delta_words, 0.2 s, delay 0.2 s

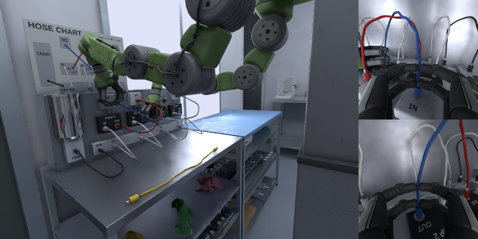R -168 180 946, -23 93 -29, -61 -37 -70, 1, tips 19 -9 130, 18 8 131, -18 10 130, -18 -9 131. L -288 67 803, 18 95 25, -60 31 -74, 1, tips 18 10 130, 18 -7 129, -18 -9 131, -18 9 130. Base. Camera 1163, -1 18 98, 100 5 0

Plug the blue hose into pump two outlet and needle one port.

R left 7 away 5 tipaway 0 close 1t500511493i500481487m500483489r500517489 L left 5 down 1 away 4 tipaway 0 close 1t500490494i500516490m500519488r500482489 B500500500
